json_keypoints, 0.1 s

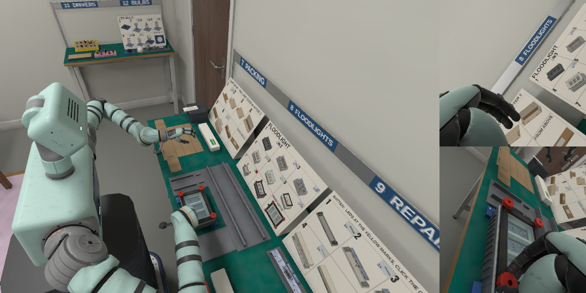R 377 -73 56, -1 0 -100, 50 87 -1, 17, tips 12 25 103, 13 54 104, 3 55 104. L 498 289 168, 77 0 -64, -63 17 -75, 37, tips 13 -14 105, 18 -63 105, 3 -64 105. Base. Camera 268 -573 920, 30 68 -67, 93 -38 4
{"right": {"points": [378.7, -72.6, 176.4, 368.1, -89.1, 56.6, 386.5, -57.2, 56.2], "thumb": [12.0, 25.4, 103.4], "index": [13.3, 54.3, 103.9], "middle": [3.3, 55.2, 104.1]}, "left": {"points": [406.1, 289.5, 244.9, 479.9, 293.8, 146.3, 515.8, 284.2, 189.0], "thumb": [12.7, -14.4, 104.7], "index": [18.2, -63.2, 104.9], "middle": [3.5, -63.8, 104.8]}, "base": [0.0, 0.0, 0.000]}

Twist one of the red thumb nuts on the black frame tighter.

{"right": {"points": [380.8, -72.8, 177.1, 371.5, -79.5, 57.1, 389.0, -66.8, 57.0], "thumb": [17.0, 60.4, 84.4], "index": [16.3, 31.3, 93.9], "middle": [4.3, 42.2, 99.1]}, "left": {"points": [406.8, 289.4, 244.7, 480.6, 293.7, 146.0, 516.4, 284.1, 188.6], "index": [18.1, -62.6, 104.8], "middle": [3.5, -64.7, 104.7]}, "base": [0.1, 0.0, 0.000]}
